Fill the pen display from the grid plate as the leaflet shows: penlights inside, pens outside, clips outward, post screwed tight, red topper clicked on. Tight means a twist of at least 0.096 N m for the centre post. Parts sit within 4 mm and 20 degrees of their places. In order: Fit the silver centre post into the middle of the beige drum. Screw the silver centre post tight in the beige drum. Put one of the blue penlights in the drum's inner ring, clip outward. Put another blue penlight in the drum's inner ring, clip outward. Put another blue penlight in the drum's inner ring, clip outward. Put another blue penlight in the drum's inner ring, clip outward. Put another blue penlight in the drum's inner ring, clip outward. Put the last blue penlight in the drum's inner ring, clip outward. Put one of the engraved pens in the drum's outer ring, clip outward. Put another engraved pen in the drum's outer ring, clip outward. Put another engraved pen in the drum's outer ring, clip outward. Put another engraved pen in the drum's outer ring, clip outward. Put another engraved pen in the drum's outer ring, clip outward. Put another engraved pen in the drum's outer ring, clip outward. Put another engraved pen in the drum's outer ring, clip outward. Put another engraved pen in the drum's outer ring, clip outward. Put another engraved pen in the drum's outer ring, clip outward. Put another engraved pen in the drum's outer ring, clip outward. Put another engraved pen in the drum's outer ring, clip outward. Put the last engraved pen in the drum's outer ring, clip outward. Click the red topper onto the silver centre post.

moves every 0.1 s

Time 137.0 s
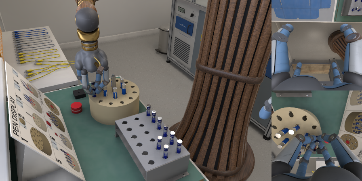C534 R460637454500600500406500533012t500484678i517500678m500516678r485500678e452561558 L599585345500600500405500532195t500610679i610500679m500390679r390500679e698519381

R501494501t500498500i502500500m500502500r498500500
R501485501t500496500i504500500m500504500r496500500e498490496
R502475500r496500500e497484495
R508464493t500497500m500503500r496500500e496480489
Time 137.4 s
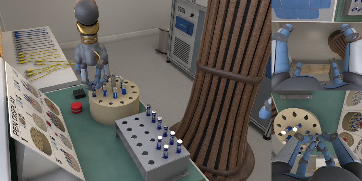C534 R461629454500600500406500533019t500481678i520500678m500519678r482500678e451557558 L599585345500600500405500532195t500610679i610500679m500390679r390500679e698519381

R515459485t500498500i501500500m500502500
R528466470m500502500r498500500
R539478458i500500501r498500501e499490446
R544489452e502492440
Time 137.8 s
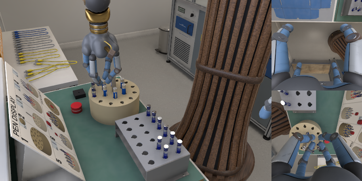C534 R474616438500600500406500533022t500479678i521500679m500521678r479500678e450550544 L599585345500600500405500532195t500610679i610500679m500390679r390500679e698519381

R545495452e506498439
R546498453e511503437
R546498453e515501437
R545499453e518501440
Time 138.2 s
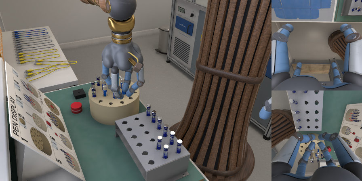C534 R493615416500600501406499533022t500479678i521500679m500521678r479500679e454549516 L599585345500600500405500532195t500610679i610500679m500390679r390500679e698519381

R545500453e522502441
R545501452e526500441
R544504453e529502444
R540513457e530509451
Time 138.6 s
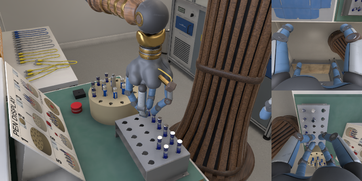C534 R513617395500600501406500533022t500479678i521500679m500521678r479500679e465549491 L599585345500600500405500532195t500610679i610500679m500390679r390500679e698519381

R533521464e528513460
R520526479e519515476
R509527492e509516491
R501524499e504515498
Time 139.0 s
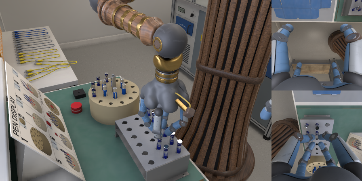C534 R521628386500600501406499533022t500479678i521500679m500521678r479500679e473554479 L599585345500600500405500532195t500610679i610500679m500390679r390500679e698519381

R499522502e503514499
R499520502e502511500
R499518501
R500513501
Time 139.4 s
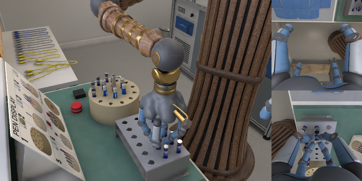C534 R521637386500600500406500533022t500479678i521500679m500521678r479500679e474559479 L599585345500600500405500532195t500610679i610500679m500390679r390500679e698519381

R500508502
hold
hold
R500499501
hold
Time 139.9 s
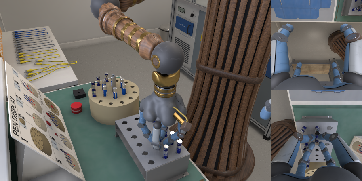C534 R521638386500600500406500533022t500479678i521500679m500521678r479500679e474560479 L599585345500600500405500532195t500610679i610500679m500390679r390500679e698519381

hold
hold
R499499503
hold
hold
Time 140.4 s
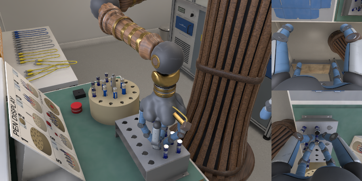C534 R521638386500600500406500533022t500479678i521500679m500521678r479500679e474560480 L599585345500600500405500532195t500610679i610500679m500390679r390500679e698519381

hold
Rt500504501i495500500m500496501r505500500
hold
Rt500505500i494500500m500495500r506500500
Rt500505500i495500500m500494500r505500500
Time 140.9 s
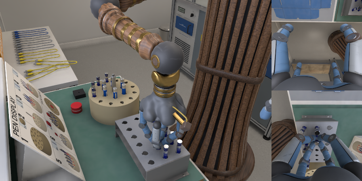C534 R521639386500600500406500533014t500484679i516500679m500517679r483500679e474560480 L599585345500600500405500532195t500610679i610500679m500390679r390500679e698519381

Rt500504498i495500497m500494497r505500497
Rt500506497i491500495m500491495r509500495
Rt500508495i488500493m500488493r512500493
Rm500489494r511500494
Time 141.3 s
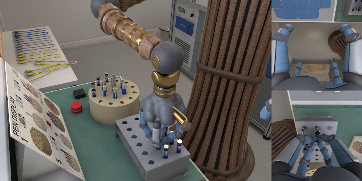C534 R521639386500600500406500533009t500486678i514500678m500514678r486500678e474560480 L599585345500600500405500532195t500610679i610500679m500390679r390500679e698519381

R499493502
R499482502
R500469501
R500457501e499476496
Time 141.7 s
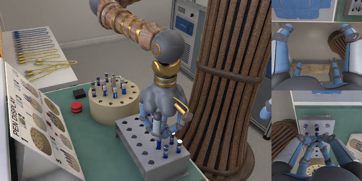C534 R521629386500600500406500533008t500486678i514500678m500514678r486500678e473557480 L599585345500600500405500532195t500610679i610500679m500390679r390500679e698519381

R499446503e498470497
R497440505e497470500
R487445515501497500500e491474510
R473458530501493500500e482482525
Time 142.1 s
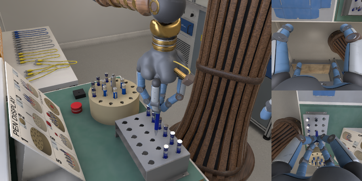C534 R517605390499600499404499530008t500486678i514500678m500514678r486500678e470544482 L599585345500600500405500532195t500610679i610500679m500390679r390500679e698519381

R463473541501490499500e474489540
R458486547501488499500e473495547
R456494549501487500500e475503551
R456497549501487500500e478505552
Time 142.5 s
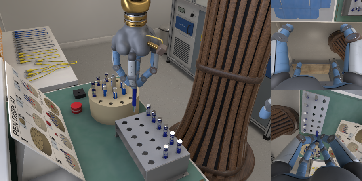C534 R498599411500600499401500512008t500486678i514500678m500514678r486500678e458541504 L599585345500600500405500532195t500610679i610500679m500390679r390500679e698519381

R456500549501488500500e481503553
R456500548501488500500e485503552
R457502548501488500500e488505553
R457505548501488500500e492507551
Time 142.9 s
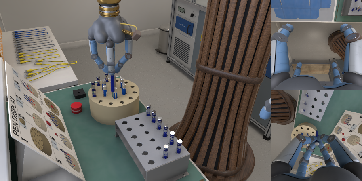C534 R479600432500600499400500493008t500486678i514500678m500514678r486500678e451542529 L599585345500600500405500532195t500610679i610500679m500390679r390500679e698519381

R461513544501489500500e495511547
R469521535501492500500e498513536
R480525524501495500500e500516523
R491522511e501513508
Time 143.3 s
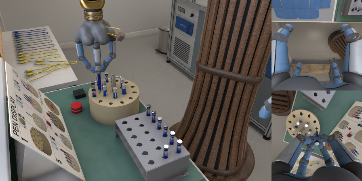C534 R467609446501600499402500482008t500486678i514500678m500514678r486500678e450548548 L599585345500600500405500532195t500610679i610500679m500390679r390500679e698519381

R498516504
R500507501
hold
hold
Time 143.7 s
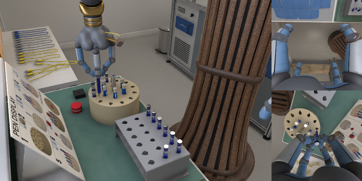C534 R467612446500600500402500482008t500486678i514500678m500514678r486500678e450551549 L599585345500600500405500532195t500610679i610500679m500390679r390500679e698519381

hold
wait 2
R502499500
hold
hold
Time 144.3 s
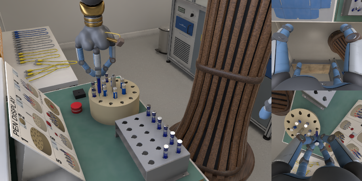C534 R467612446500600500402500482008t500486678i514500678m500514678r486500678e450551549 L599585345500600500405500532195t500610679i610500679m500390679r390500679e698519381

hold
R503504499
R504509498
R503513499
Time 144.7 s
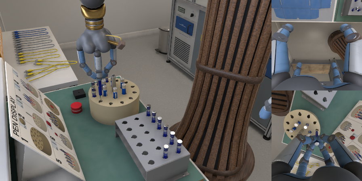C534 R468615445500600500402500482008t500486678i514500678m500514678r486500678e450552548 L599585345500600500405500532195t500610679i610500679m500390679r390500679e698519381

R501516501
R500522502
R500526502e502514498
R500527502e502513499
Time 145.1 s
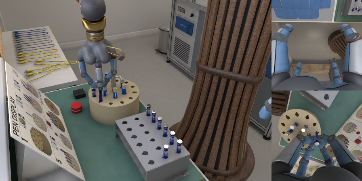C534 R468626445500600500402500482008t500486678i514500678m500514678r486500678e451557548 L599585345500600500405500532195t500610679i610500679m500390679r390500679e698519381

R500526502e502512499
R501522502i490500494m501490494r510499494
R501516501
R501511501
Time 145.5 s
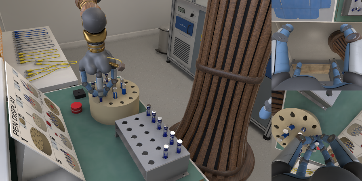C534 R467635446500600500402500482008t500486678i514499678m500514678r486500678e452562549 L599585345500600500405500532195t500610679i610500679m500390679r390500679e698519381

R501507501
R501503500
hold
R501499501
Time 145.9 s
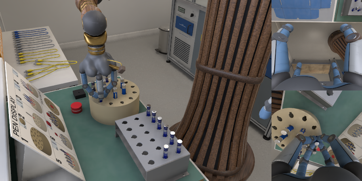C534 R467637445500600500402500482008t500486678i514499678m500514678r486500678e452564549 L599585345500600500405500532195t500610679i610500679m500390679r390500679e698519381

hold
hold
Rt500508496r509499496
R501500500t500504498i495500498m500495498r505500498
Rt500499500i499500500m500499500r501500500
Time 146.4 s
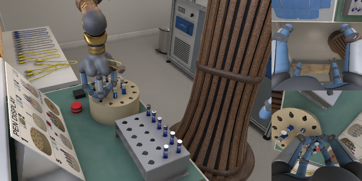C534 R467637445500600500402500482009t500486678i514499678m500514678r486500678e452564549 L599585345500600500405500532195t500610679i610500679m500390679r390500679e698519381

R500500501i501500500m500501500r499500500
R500499501t500498499i502500499m500501499r498500499
R501498501t500498499i502500499m500502499r498500499
R501496501t500497500i503500500m500503500r497500500
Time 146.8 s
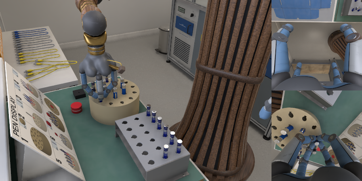C534 R467637446500600500402500482013t500484678i516499678m500516678r484500678e452564549 L599585345500600500405500532195t500610679i610500679m500390679r390500679e698519381

R501490501t500496500i504500500m500504500r496500500
R501481501t500497501
R504470497t500497501i503500501m500503501r497500501e497484491
R510460490500501500500r498500501e496477484
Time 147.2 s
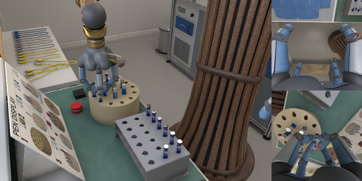C534 R468629445500600500402500482020t500480679i520499678m500520678r480500678e451560548 L599585345500600500405500532195t500610679i610500679m500390679r390500679e698519381

R520461478500504500500i502501501
R532472464501508500500
R540484454501511500500e506493439
R543492451500511500500e510495438
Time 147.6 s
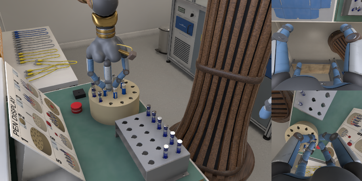C534 R480616430500600500400500493022t500479679i521500679m500521679r479500679e451553530 L599585345500600500405500532195t500610679i610500679m500390679r390500679e698519381

R544496452499511500500e514500440
R543498453499511500500e518501440
R543499452499512500500e522500440
R543499452499512500500e526500441
